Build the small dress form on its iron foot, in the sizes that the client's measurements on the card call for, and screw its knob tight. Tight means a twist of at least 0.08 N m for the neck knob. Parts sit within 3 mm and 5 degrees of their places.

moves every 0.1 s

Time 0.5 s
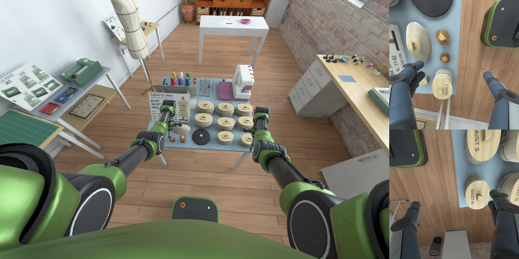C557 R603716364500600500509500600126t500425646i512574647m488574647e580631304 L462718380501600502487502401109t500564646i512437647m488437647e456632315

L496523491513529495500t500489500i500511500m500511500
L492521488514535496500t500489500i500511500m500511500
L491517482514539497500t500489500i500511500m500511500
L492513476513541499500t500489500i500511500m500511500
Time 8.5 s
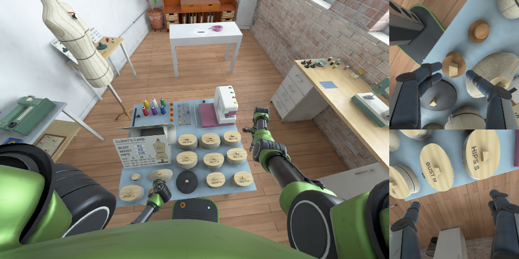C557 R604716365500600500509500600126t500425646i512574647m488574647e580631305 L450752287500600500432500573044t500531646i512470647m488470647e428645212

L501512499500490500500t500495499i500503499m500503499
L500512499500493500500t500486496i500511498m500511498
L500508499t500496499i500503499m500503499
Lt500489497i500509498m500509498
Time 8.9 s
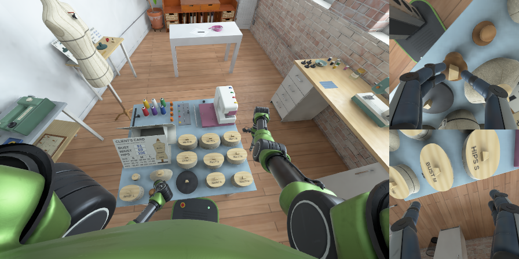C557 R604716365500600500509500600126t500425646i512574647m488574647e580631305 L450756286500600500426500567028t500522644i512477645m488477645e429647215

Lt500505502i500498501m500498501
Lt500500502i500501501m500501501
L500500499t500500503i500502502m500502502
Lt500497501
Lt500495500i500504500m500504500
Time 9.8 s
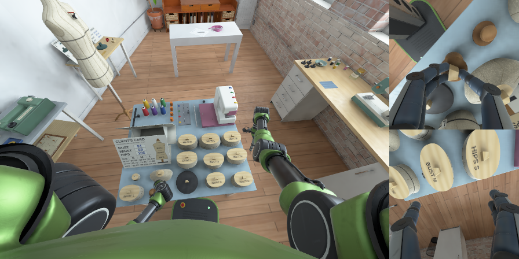C557 R604716365500600500509500600126t500425646i512574647m488574647e580631305 L450756287500600500426500567015t500515647i512483647m488483647e429647215

Lt500488495i500509497m500508497
Lt500478488i500517493m500517493
Lt500471483i500523489m500523489
L500497499t500473484i500523489
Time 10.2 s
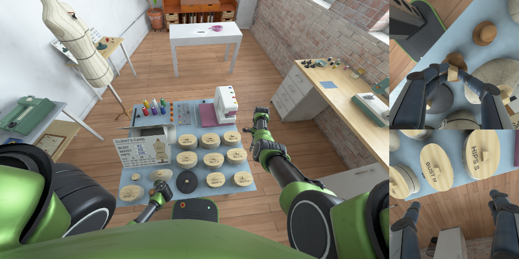C557 R604716365500600500509500600126t500425646i512574647m488574647e580631305 L450756286500600500426500567011t500512645i512484647m488484647e429647215

L500493499i500524489m500524489
L500488499
L500484499
L500483499
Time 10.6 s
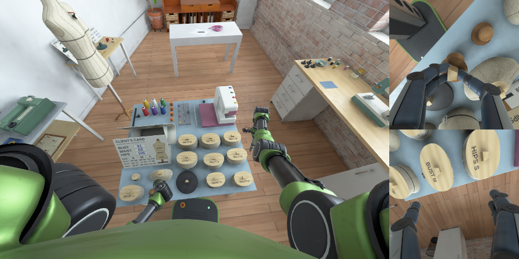C557 R604716365500600500509500600126t500425646i512574647m488574647e580631305 L450752286500600500426500567011t500512644i512484647m488484647e428646214

L500485499
L500490499
hold
hold
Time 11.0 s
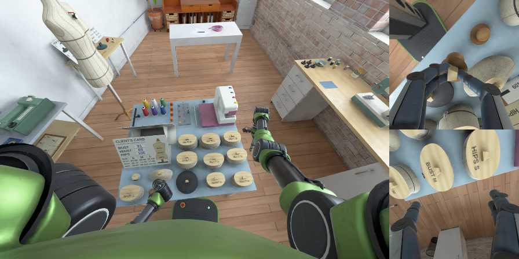C557 R604716365500600500509500600126t500425646i512574647m488574647e580631305 L450749286500600500426500567011t500512644i512484647m488484647e427645213

hold
hold
R502499501502503498500t500508500i500492500m500492500 L501494500500501500500
R505498504504508496500t500512500i500488500m500488500 L504488501500503500500
R508498508507517492500t500511500i500489500m500489500 L513480504500507500500
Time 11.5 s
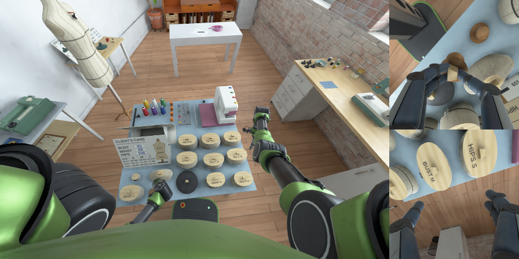C557 R605716366503600502514497599113t500434646i512564647m488564647e580631305 L451747287500600500427500569011t500512644i512484647m488484647e426645212

R510497512510525489500t500510499i500490499m500490499 L525475508499511500500
R509497512512532487500t500511500i500489500m500489500 L541474513498517500500t500475486
R507495511512537487500t500511500i500489500m500489500 L553477518498522500500
R504494507512540488500t500512500i500488500m500488500 L562482521497526499500
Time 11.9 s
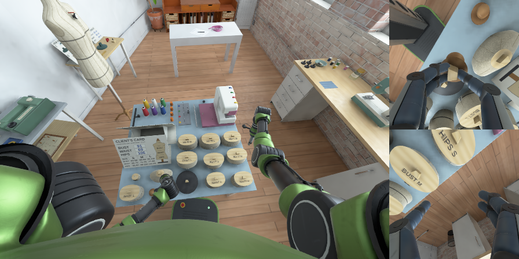C557 R608715371520597511547481586088t500447646i512552647m488552647e579635301 L465739292500600498443501582011t500512644i512484647m488484647e421646220

R503491505512542490500t500511500i500489500m500489500 L565487522497528498500
R504489501511542492500t500511500i500489500m500489500 L567492522497528498500
R505486499510543494500t500511500i500488500m500488500 L565496521497527498500
R507483497510543497500t500511500i500488500m500488500 L560502519498523498500
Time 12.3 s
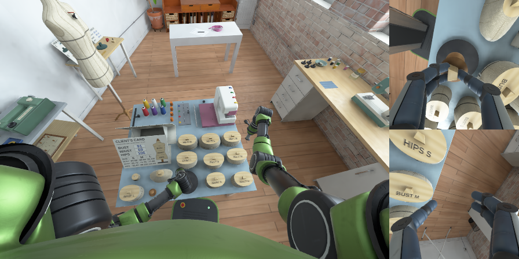C557 R610711371534594509579466551061t500460646i512538647m488538647e577640295 L486737299500600494471505596011t500512644i512484647m488484647e426652233

R508480496509544499500t500503500i500498500m500498500 L552505517498519498500
R510477497509544500500t500513497i500490498m500490498 L538507513499513498500
R511475497509544502500t500502500i500499500m500499500 L526507509499508499500
R511473498509543504500t500512497i500490498m500490498 L513505504
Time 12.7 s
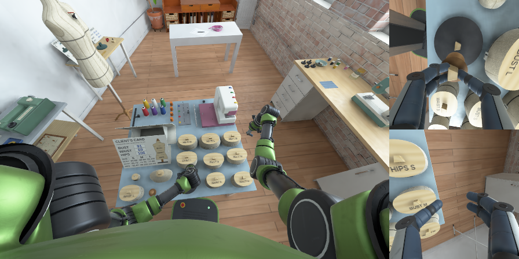C557 R613704371536593501593464503046t500469645i512531646m488531646e578642290 L499739304500600493486507599011t500512644i512484647m488484647e435655241

R513471497509543506500t500499501i500499501m500499501
R513469498509543508500t500508499i500494499m500494499 Lt500475487i500525488m500525488
R514467499509542510500t500496502i500502501m500502501
R513466500510542512500t500497501
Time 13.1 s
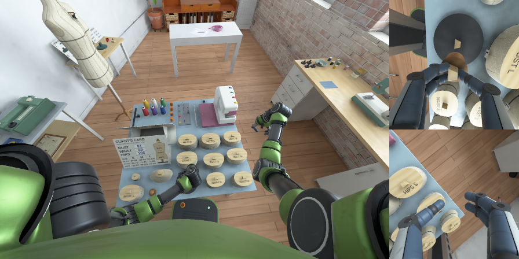C557 R618694370526596495585475454039t500472645i512528646m488528646e581643288 L500739304500600493486507599011t500513644i512484647m488484647e436656242

R512465501510541513500
R507465501509538515500
R503467501508534515500
R499474501506526513500
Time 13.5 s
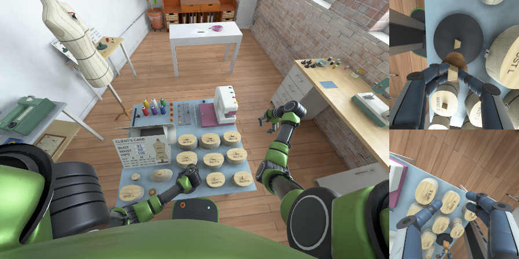C557 R620683371507600497560493421044t500469646i512530647m488530647e584644285 L500739304500600493486507599011t500513645i512484647m488484647e436656242

R496482500504518510500
R496490499503510506500
R497495499
hold
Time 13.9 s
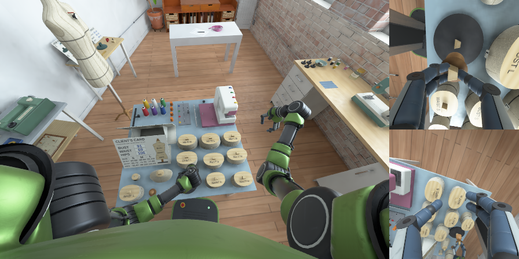C557 R619680372500600500550500414044t500469646i512530647m488530647e585644284 L500739304500600493486507599011t500513645i512484647m488484647e436656242

L500499499
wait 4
R498498498
R498498497
hold
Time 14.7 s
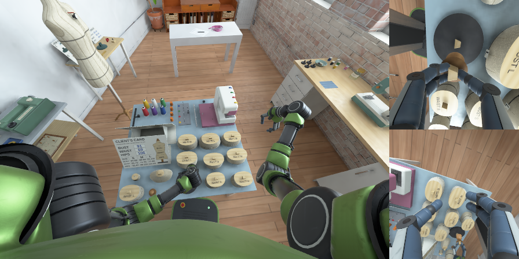C557 R618679371500600500551500414044t500469646i512530647m488530647e584644284 L500739304500600493486507599011t500513645i512484647m488484647e436656242

hold
hold
hold
L494499499t500476488
L488500498
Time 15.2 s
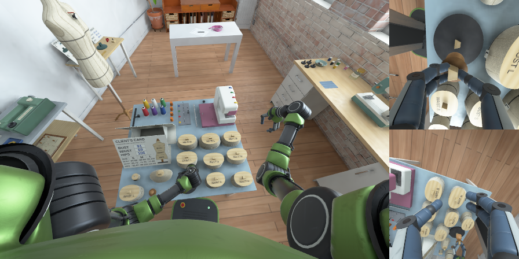C557 R618679371500600500551500414044t500469646i512530647m488530647e584644283 L499739304500600493486507599011t500513645i512484647m488484646e436656242

L478504497501500499500
L471509496
L472511496
L479510497501501500500
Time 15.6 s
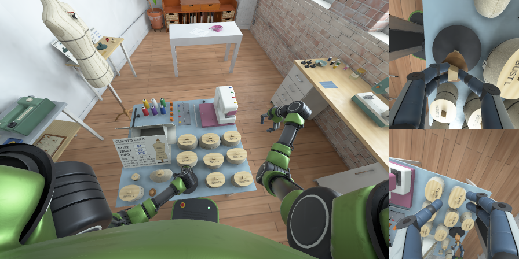C557 R618679371500600500551500414044t500469646i512530647m488530647e584644284 L491742303501600493486507599011t500513645i512484647m488484646e432654237

L488507498
hold
hold
hold
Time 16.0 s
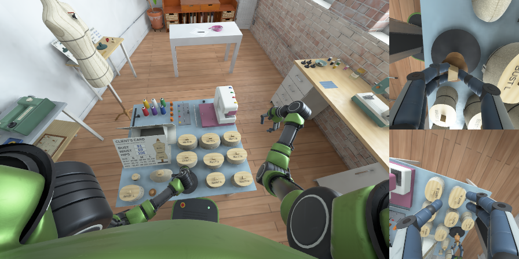C557 R618679371500600500551500414044t500469646i512530647m488530647e584644284 L489744303501600494487506599011t500513645i512484647m488484646e431654235

R499499499
hold
L499502499
L499505498
L499509498501499499500
L499511499
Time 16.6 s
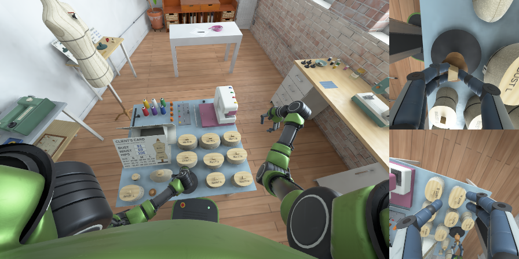C557 R618679371500600500551500414044t500469646i512530647m488530647e584644284 L489745303501600494487506599011t500513645i512484647m488484646e432654236

L500511499
L499511499500500500500
L499511498
L499510498
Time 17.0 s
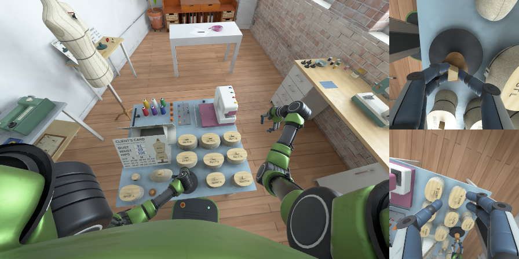C557 R618679371500600500551500414044t500469646i512530647m488530647e584644284 L489749303501600494486506599011t500513645i512484647m488484646e433654237

L499509498
L499507499
L499505499
hold
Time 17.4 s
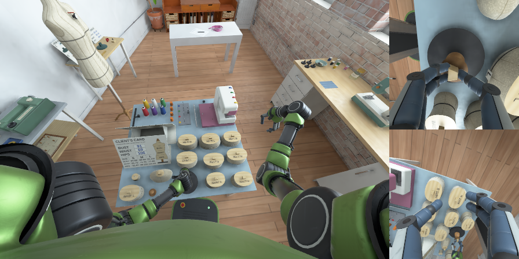C557 R618679371500600500551500414044t500469646i512530647m488530647e584644284 L489752302501600494486506599011t500513645i512484646m488484646e433655237

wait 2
L499501498t500487495i500513495m500513495
Lt500499500i500501500m500501500
Lt500501500i500499500m500499500
Lt500502500i500497500m500497500
Lt500503500i500496500m500496500
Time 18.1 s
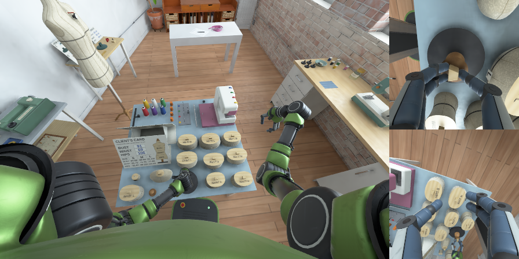C557 R618679371500600500551500414044t500469646i512530647m488530647e584644284 L489752303501600494486506599016t500516645i512482647m488482647e433655237

Lt500509500i500492500m500492500
Lt500512500
Lt500513500
Lt500512501i500498500m500498500
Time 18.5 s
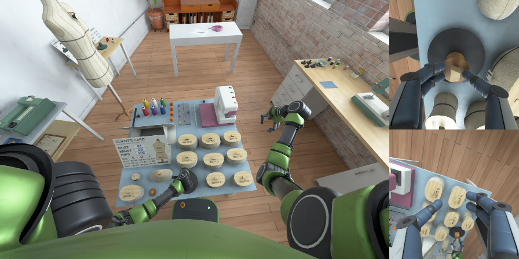C557 R618679371500600500551500414044t500469646i512530647m488530647e584644284 L489752302501600494486506599033t500525644i512475647m488475647e433655238

hold
L499498500t500512501i500495500m500495500
L499494500t500512501
L499487500t500506500i500495500
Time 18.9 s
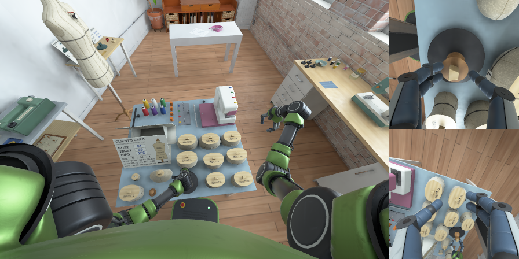C557 R618679371500600500551500414044t500469646i512530647m488530647e584644284 L489751302501600494487506599049t500537646i512471647m488471647e433655237

L499480499t500497500
L501471502t500494500m500499500
L506460508
L511452518501500500500t500497500
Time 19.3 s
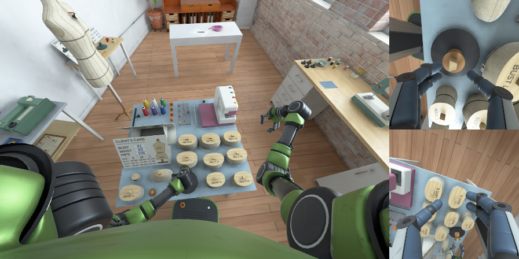C557 R618679371500600500551500414044t500469646i512530647m488530647e584644284 L490741304501600494486506599046t500533646i512469647m488470647e431654235

L517449528
L521450537
L525452542501501500500
L526454545
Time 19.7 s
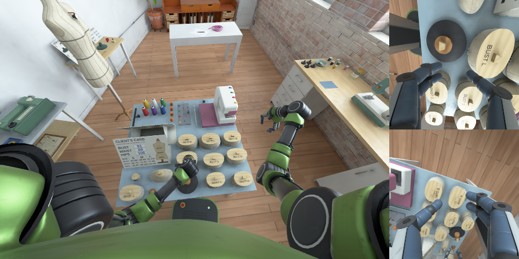C557 R618679371500600500551500414044t500469646i512530647m488530647e584644284 L497724316502600495487505599045t500532646i512469647m488470647e437655239

L527456546
L527457548
L527458548501501500500
L527459549
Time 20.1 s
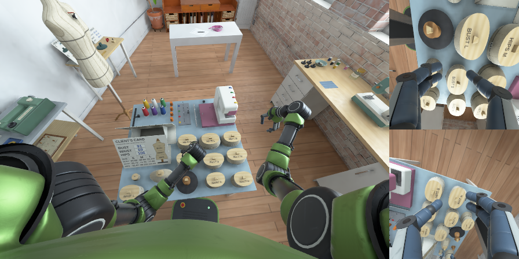C557 R618679371500600500551500414044t500469646i512530647m488530647e584644283 L506710333501600496488504599045t500532646i512469647m488470647e449657251

L527459549502500501500
L526461547
L523463542
L519469534501501500500
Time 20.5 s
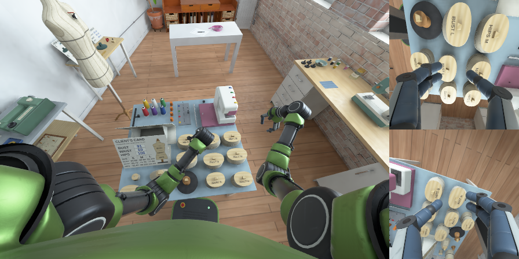C557 R618680371500600500551500414044t500469646i512530647m488530647e584644283 L515698348500600497488503599045t500532646i512469647m488470647e461656265

L513476524
L507485514
L503492506
L500496502
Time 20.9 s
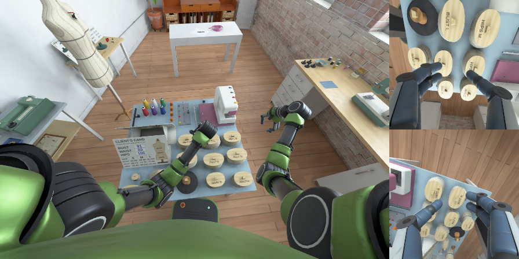C557 R618679371500600500551500414044t500469646i512530647m488530647e584644283 L517693353500600498489502599045t500532646i512469647m488470647e465654271

hold
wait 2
L499500499
R499502499e501502502 L499503499e501503501
R499507499e501508502 L499508498e501508501
